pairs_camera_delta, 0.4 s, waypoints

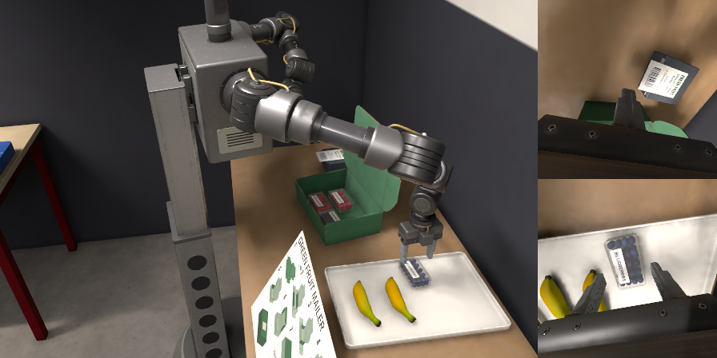R 428 224 1392, 5 84 55, 98 -16 14, 70. L 132 -152 1827, 25 78 58, 93 -36 8, 0. Base. Camera 1835, -5 -83 -55

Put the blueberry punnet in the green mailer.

R: position x=+3 y=+47 z=+30 grip=+6 | L: position x=+0 y=+0 z=+0 | base forward=+0 left=+0 turn_left=+0.0
